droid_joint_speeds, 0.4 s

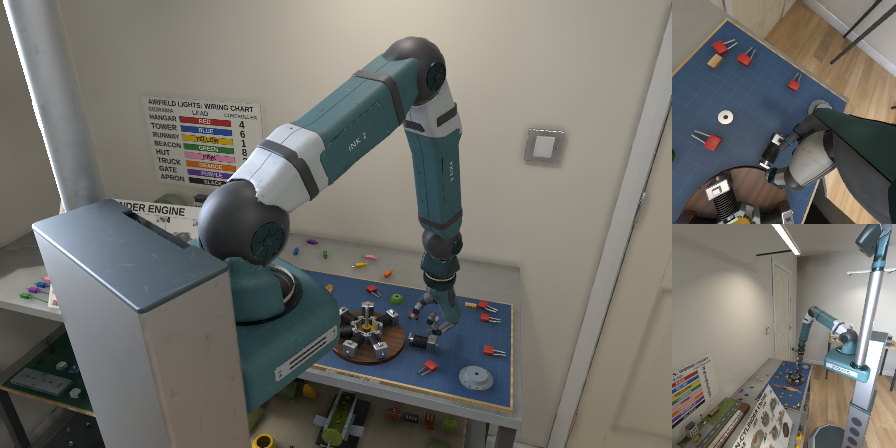R joints 7 57 109 11 71, 503 -20 84, -9 58 -81, 20 -78 -59, 19, tips 15 23 125, 15 70 126, 6 43 74. Torso joints 838. Base. Camera -278 -458 794, 66 59 -47, 66 -75 -1

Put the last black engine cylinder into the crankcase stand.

[-0.07, 0.08, -0.29, 0.77, 1.41, 0.80, 0.000, 0.000, 0.000, 0.000, 0.000, 0.000, 0.000, 0.000, 0.000, 0.000, 0.000, 0.000, 0.000]
